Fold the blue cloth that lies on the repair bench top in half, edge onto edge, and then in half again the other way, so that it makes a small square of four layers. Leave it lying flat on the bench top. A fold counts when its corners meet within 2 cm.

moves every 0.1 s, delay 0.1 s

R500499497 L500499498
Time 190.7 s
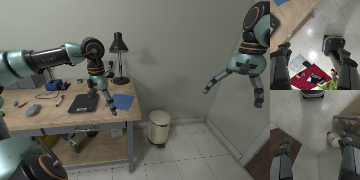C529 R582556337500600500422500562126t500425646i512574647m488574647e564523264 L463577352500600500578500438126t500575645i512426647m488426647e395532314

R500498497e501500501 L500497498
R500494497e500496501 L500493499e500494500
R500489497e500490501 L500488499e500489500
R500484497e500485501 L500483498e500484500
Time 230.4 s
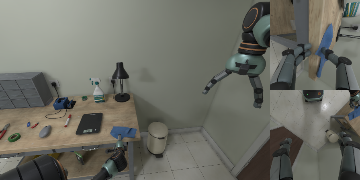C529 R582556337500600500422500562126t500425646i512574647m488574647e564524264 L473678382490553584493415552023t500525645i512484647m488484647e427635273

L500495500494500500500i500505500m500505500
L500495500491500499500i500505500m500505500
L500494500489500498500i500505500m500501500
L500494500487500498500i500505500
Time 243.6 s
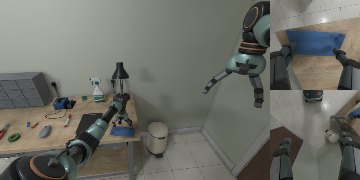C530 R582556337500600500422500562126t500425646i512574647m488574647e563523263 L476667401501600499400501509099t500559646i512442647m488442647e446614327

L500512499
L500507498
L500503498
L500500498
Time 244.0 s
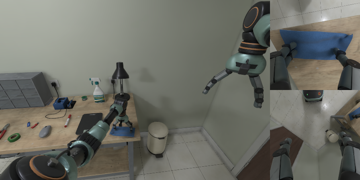C530 R582556337500600500422500562126t500425646i512574647m488574647e563523263 L476672401501600500400501509099t500559646i512442647m488442647e447614327

hold
hold
hold
L500500498
L500501498
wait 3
L500501499500504499500
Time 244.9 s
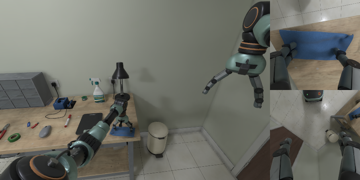C529 R582556337500600500422500562126t500425646i512574647m488574647e563523264 L476672401501600500400501510100t500559646i512442647m488442647e447615327

L500500498500510499500t500500499
L500500498500516500500m500499500
L500500499500521500500
L500500499500524499500
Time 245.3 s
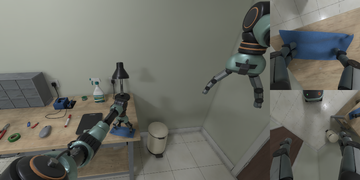C529 R582556337500600500422500562126t500425646i512574647m488574647e564523263 L476672401501600499405501531100t500559645i512442647m488442647e447615327

L500500498500524500500
L500500498501525500500t500499501
L500500498500525500500
L499500498500525500500
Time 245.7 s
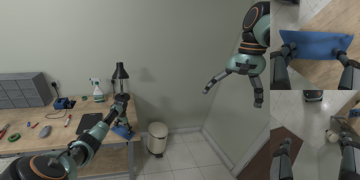C529 R582556337500600500422500562126t500425646i512574647m488574647e563523264 L476672401501600499422501563100t500559645i512442647m488442647e447615327

L500500498500524500500
L500500498500525500500
L501500498500525500500
L501500498500524500500
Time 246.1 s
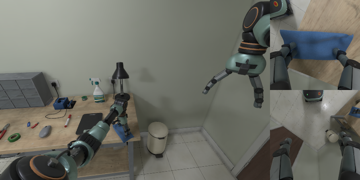C529 R582556337500600500422500562126t500425646i512574647m488574647e564523264 L476672401500600499450501587100t500559645i512442647m488442647e447615326

L500500498500523500500m500500499
L500500498500522500500
L500500498500519500500
L500500498500514500500
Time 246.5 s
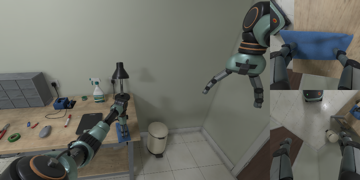C529 R582556337500600500422500562126t500425646i512574647m488574647e563523263 L476672400500600499479501598100t500559645i512442647m488442646e447615326

L500500498500510500500i500501500m500500501
L500498498
L500496499
L499489499500501500500
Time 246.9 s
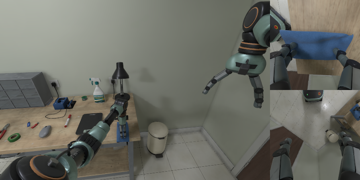C530 R582556337500600500422500562126t500425646i512574647m488574647e563523263 L476671400500600499488501599099t500559646i512442647m488442647e447615326

L500483499
L500487498
L500494498t500501500
hold
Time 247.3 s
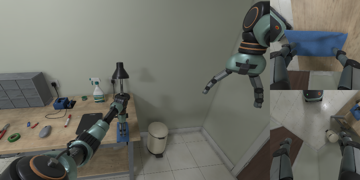C529 R582556337500600500422500562126t500425646i512574647m488574647e563523263 L476667400500600499489501599100t500559646i512442647m488442647e446614327

hold
L500498491507500500500t500492500i500508500m500508500
L501496482515500501500t500488500i500512500m500511500
L501496477518500502500t500489500i500512500m500511500
L502496474521500503500t500493500i500512500m500511500
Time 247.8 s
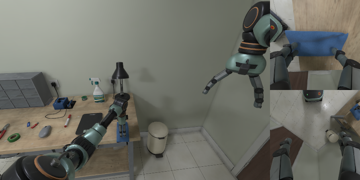C530 R582556337500600500422500562126t500425646i512574647m488574647e563523263 L476666396499599513489487598084t500551646i512451647m488450647e436620317

L503497470525500503500t500496500i500512500m500511500
L504499469527500503500t500496500i500512500m500511500
L504503470528500503500t500494500i500512500m500512500
L503508474529500503500t500492500i500512500m500512500
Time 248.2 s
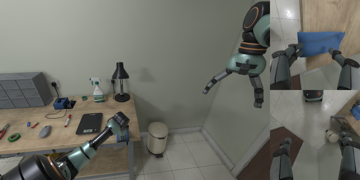C529 R582556337500600500422500562126t500425646i512574647m488574647e564523264 L478666385494587549490451587065t500545646i512464647m488462647e425629297

L501513477529500503500t500489500i500506500m500512500
L500516482527499503500t500488500i500505500m500506500
L500519485525499503500t500488500i500504500m500505500
L501519489522500503500t500497499i500505499m500504499
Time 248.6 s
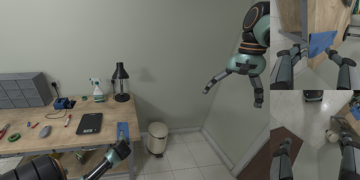C529 R582556337500600500422500562126t500425646i512574647m488574647e564523264 L478672377491560579492420560043t500533646i512473647m488473647e431637269

L500515499514501502500t500498500i500502500m500502500
L499507510506501501500t500495499i500503499m500504499
L498502515t500486497i500509498m500509498
L498500513t500499500i500500501m500499500
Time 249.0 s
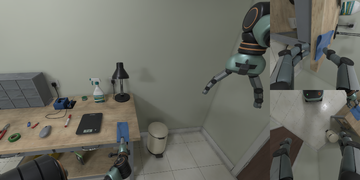C529 R582556337500600500422500562126t500425646i512574647m488574647e564523264 L478677378490545589494411545033t500527645i512477646m488477646e433638267

L498500509t500501501i500497501
L499500505i500495501
L500500502
L500501500
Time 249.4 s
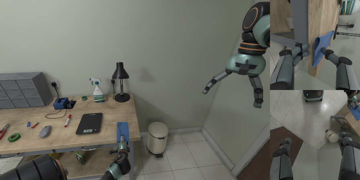C529 R582556337500600500422500562126t500425646i512574647m488574647e564523264 L477678382490545589494411545032t500526645i512476647m488476646e433638270

L500501499
hold
hold
L500498498499500500500t500496500i500503500m500503500
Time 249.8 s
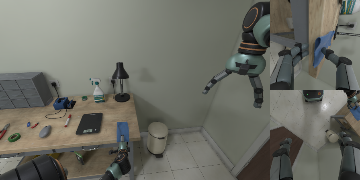C529 R582556337500600500422500562126t500425646i512574647m488574647e564523264 L477679382490545589494411545033t500526646i512476646m488476646e433638270

L500498499498500500500t500495500i500505500m500505500
L500497500497500500500t500494500
L500496500495500499500t500494499i500505500m500505500
L500497500495500499500t500493499i500505500m500505500
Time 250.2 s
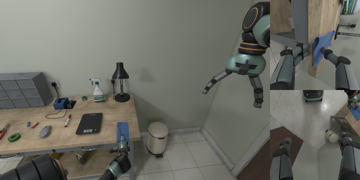C529 R582556337500600500422500562126t500425646i512574647m488574647e564523264 L477678383490549586494413549025t500523646i512480646m488480646e432637271

L500497499495500500500t500493499i500505500m500505500
L499496499494500500500t500499499i500505500m500505500
L500496500493500499500i500505500m500505500
L500496500492500499500i500505500m500505500
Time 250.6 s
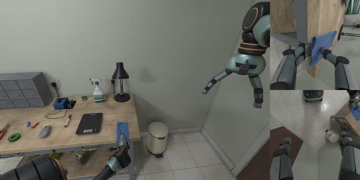C529 R582556337500600500422500562126t500425646i512574647m488574647e564523264 L477677383491557582493418556017t500520645i512486647m488486647e431637275

L500495500490500499500i500505500m500505500
L500493501487500498500i500505500m500505500
L500493501484500498500t500501500i500505500m500501500
L500493501481500498500t500497500i500502499m500502499
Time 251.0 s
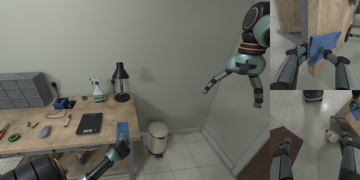C529 R582556337500600500422500562126t500425646i512574647m488574647e564523264 L477675383492572569491430571013t500521645i512491647m488491647e428634284

L500493502478500498500t500494499i500503498m500504498
L500493503476500497500
L500493503475500497500t500495499i500503499
L499493503475500497500m500503499
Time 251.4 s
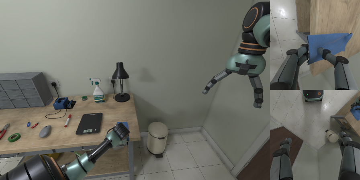C529 R582556337500600500422500562126t500425646i512574647m488574647e564523264 L477673383495591540489459591005t500515644i512493645m488493645e427628300

L499493504475500497500
L500494504475500497500i500502500
L500495503476500497500t500498500i500502500m500502500
L500496501485500498500m500502500
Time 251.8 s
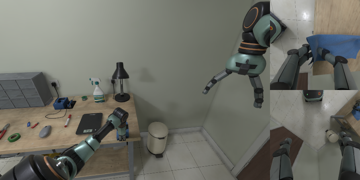C530 R582556337500600500422500562126t500425646i512574647m488574647e564523263 L477672384500600504488496599001t500513644i512496645m488496645e434622315

L501497500t500497499i500503499m500503500
Lt500496499i500503499m500503499
Li500503499m500503499
Li500503499
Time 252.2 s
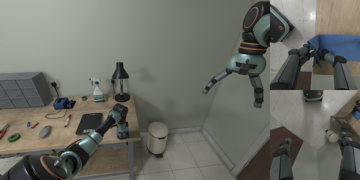C529 R582556337500600500422500562126t500425646i512574647m488574647e564523263 L477671385500600500488500599000t500511644i512497645m488497645e436621317

Lm500503499
Lt500497499
L500499499i500503499
hold
L499499499499500500500
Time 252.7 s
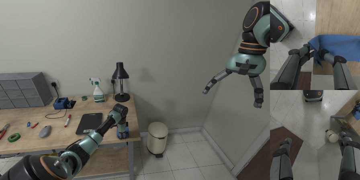C530 R582556337500600500422500562126t500425646i512574647m488574647e564523263 L477671385500600500488500599000t500511644i512497645m488498645e436621317

L499497503493500499500
L499495507486500498500
L500494509483501498500i500504499
L500492508484501498500
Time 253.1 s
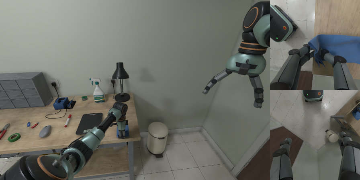C529 R582556337500600500422500562126t500425646i512574647m488574647e564523264 L477670387502599486488515598000t500511644i512497645m488498645e444616324

L499490508488500499500t500496499
L498489510492500500500m500503499
L498489512
L498490515500500500500m500504499
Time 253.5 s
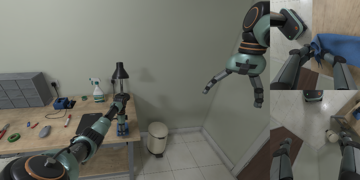C530 R582556337500600500422500562126t500425646i512574647m488574647e563523263 L476667391504595469489531594000t500511644i512498646m488498645e452607333

L498492518
L498494519503500500500t500495498i500504498
L498496518506500501500
L498499515508500501500
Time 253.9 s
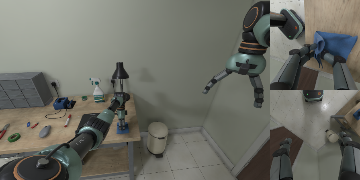C530 R582556337500600500422500562126t500425646i512574647m488574647e563523263 L475664400504596471489529595000t500511644i512498646m488498645e458598338

L499499509506500501500
hold
hold
hold
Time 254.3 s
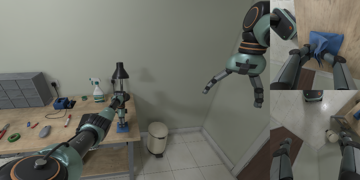C530 R582556337500600500422500562126t500425646i512574647m488574647e563523263 L475665404503597478489522597000t500511644i512498646m488498645e458598339

hold
hold
L499498496
hold
hold
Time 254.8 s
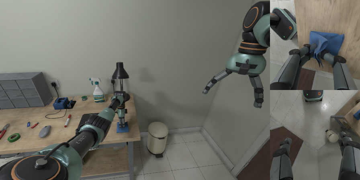C530 R582556337500600500422500562126t500425646i512574647m488574647e563523263 L475665403503597478489523597000t500511644i512498646m488498645e457599338

hold
L499499503503502500500
L499500508506504500500
L498503509508504501500
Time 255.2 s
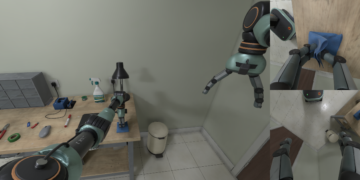C530 R582556337500600500422500562126t500425646i512574647m488574647e563523263 L474665406502598482492518598000t500511644i512498646m488498645e457599338

L498506509508504501500
L498509507505503500500
L499508505502502500500
L500504501501502500500
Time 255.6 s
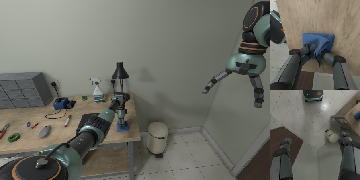C530 R582556337500600500422500562126t500425646i512574647m488574647e564523263 L474669410501599489496511599000t500511644i512498646m488498645e459598339

L500500498501501500500
hold
hold
hold
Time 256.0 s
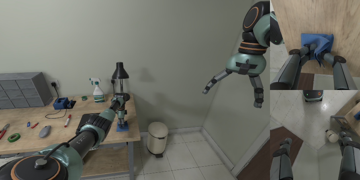C530 R582556337500600500422500562126t500425646i512574647m488574647e563523263 L474670410501599490497510599000t500511644i512498646m488498645e459598338

hold
L500498498502497500500t500496498i500503499m500502499
L501498498504495500500t500499500i500497500m500496500
L500498499503496500500t500503501i500490501m500489501
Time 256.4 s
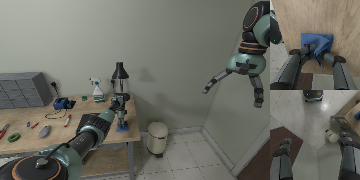C530 R582556337500600500422500562126t500425646i512574647m488574647e563523263 L474670410501600492493508599000t500511644i512497646m488498645e456601337

L499498501501497500500t500505501i500488501m500487501
L500498503502497500500i500490501
L501498503503497501500
L500498505503498501500
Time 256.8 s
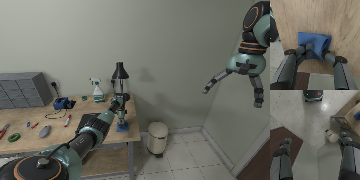C530 R582556337500600500422500562126t500425646i512574647m488574647e563523263 L474670412501600495489505599013t500516645i512486647m488486646e457601337

L499498507
L499498507504500500500
L500497508507500501500
L499496509507500501500
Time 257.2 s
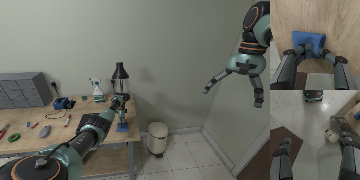C530 R582556337500600500422500562126t500425646i512574647m488574647e563523263 L473669416500600501488499599014t500516645i512485647m488485646e458600338

L499493510506500500500
L498487507
L499482504
L500486502
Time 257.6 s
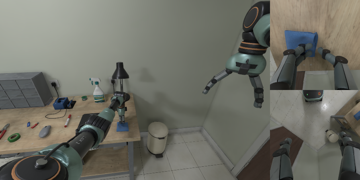C530 R582556337500600500422500562126t500425646i512574647m488574647e563523263 L473665421500600507488493599014t500516645i512485647m488485646e458598339

L500494499
hold
hold
L493496488497500500500t500508500i500492500m500492500
L487494479493500500500
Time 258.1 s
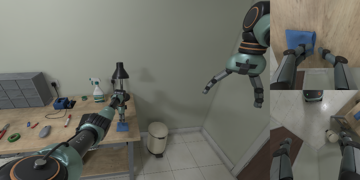C530 R582556337500600500422500562126t500425646i512574647m488574647e563523263 L473664421500600506488494599014t500516645i512485647m488485646e456598338

L484498477
L485504478
L491511485
L497514494
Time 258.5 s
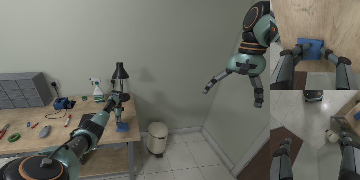C530 R582556337500600500422500562126t500425646i512574647m488574647e564523263 L466666412500600501488499599030t500524645i512477647m488477646e448606334

L501513498499500499500
L501509499
L501504498
L500499497
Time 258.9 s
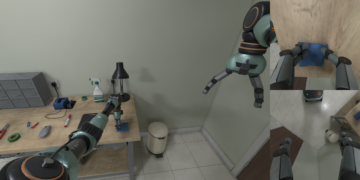C530 R582556337500600500422500562126t500425646i512574647m488574647e563523263 L466670411501600500488501599030t500524645i512477647m488477646e449606333

L499491498
L499486498
L500490498
hold
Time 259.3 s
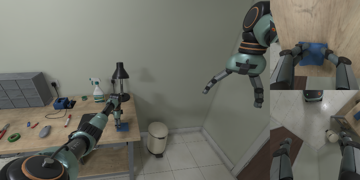C530 R582556337500600500422500562126t500425646i512574647m488574647e564523263 L466667411501600500488500599030t500524645i512477647m488477646e448606334

hold
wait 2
L500498499
hold
L500498499
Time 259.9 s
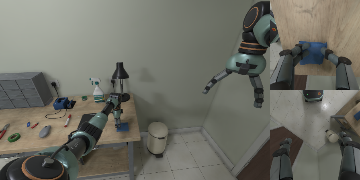C530 R582556337500600500422500562126t500425646i512574647m488574647e564523263 L466667412501600500488500599030t500524645i512477647m488477646e448605334

hold
hold
hold
L500484496500494500500t500508500i500491500m500492500
L501469493500488500500t500517500i500483500m500483500
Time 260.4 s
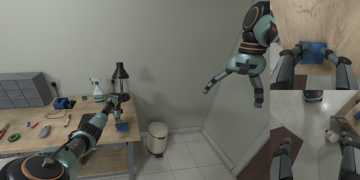C530 R582556337500600500422500562126t500425646i512574647m488574647e563523263 L466665411501600500485501599033t500526645i512476647m488476646e447605333

L503462488501484500500t500524500i500476500m500476500
L506462482500482500500t500518500
L511467475499482500500m500489500
L514472470499482500500
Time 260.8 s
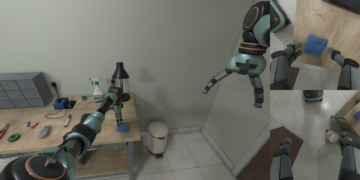C530 R582556337500600500422500562126t500425646i512574647m488574647e564523263 L469649405501600500460500592077t500548646i512454647m488453647e441607331

L516474467500482500500
L516476467500482500500
L511482474500485499500
L506490486
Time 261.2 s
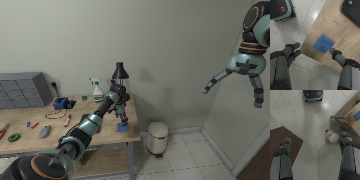C529 R582556337500600500422500562126t500425646i512574647m488574647e563523263 L475640392500600501438499579079t500549646i512452647m488452647e435610328

L501497495499498499500
hold
hold
hold
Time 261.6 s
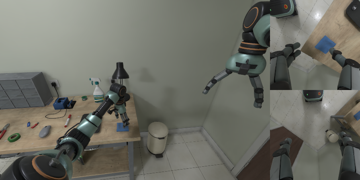C530 R582556337500600500422500562126t500425646i512574647m488574647e564523263 L476639391501600501437500578079t500549646i512452647m488452647e435610328

hold
hold
hold
hold
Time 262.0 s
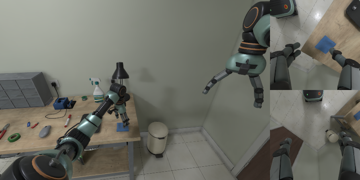C530 R582556337500600500422500562126t500425646i512574647m488574647e564523263 L476639391501600500437500578079t500549646i512452647m488452647e435610328

hold
hold
hold
hold
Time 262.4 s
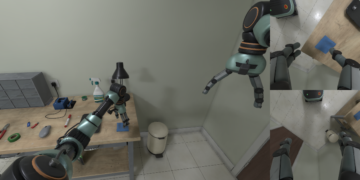C530 R582556337500600500422500562126t500425646i512574647m488574647e564523263 L476639391501600500437500578079t500549646i512452647m488452647e435610328

done
